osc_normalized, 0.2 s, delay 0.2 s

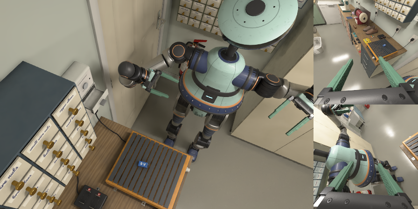R 291 -186 1290, -35 78 -51, 61 -23 -76, 75. L 295 282 1343, 71 -40 -58, -39 -91 16, 80. Camera 865 -78 2079, -50 -14 -85, -40 92 8

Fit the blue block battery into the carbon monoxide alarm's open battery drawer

[0.252, 0.019, -0.230, -0.203, -0.063, -0.189, -0.74, 0.000, 0.000, 0.000, 0.000, 0.000, 0.000, -1.00]
